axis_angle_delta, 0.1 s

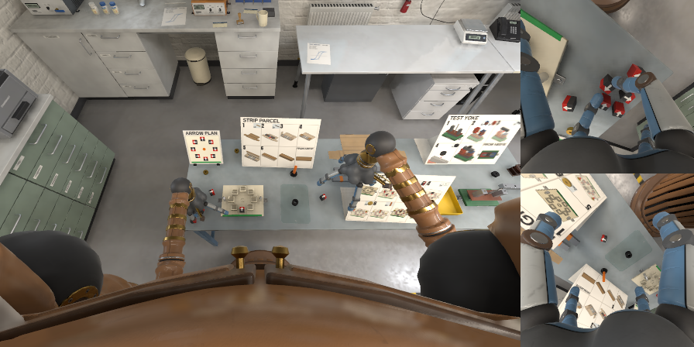R 461 -365 296, 0 0 -100, 0 100 0, 195, tips 0 -110 179, 109 0 179, 0 109 179, -109 0 179. L 427 315 50, 0 0 -100, -98 19 0, 31, tips 0 25 179, 146 0 157, 0 -25 179, -140 0 163. Base. Head 0 63. Camera 97 -2 1105, 45 0 -89, 0 -100 0

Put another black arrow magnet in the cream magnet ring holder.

right position: 0.0 0.0 0.0; rotation: -0.64 -0.77 0.02 0.1
left position: 0.0 0.0 -0.5; thumb: 0.0 0.0 0.0; index: 0.0 0.0 0.0; middle: 0.0 -0.1 0.0; ring: -0.6 0.0 -0.6
base: 0.0 0.0 0.0
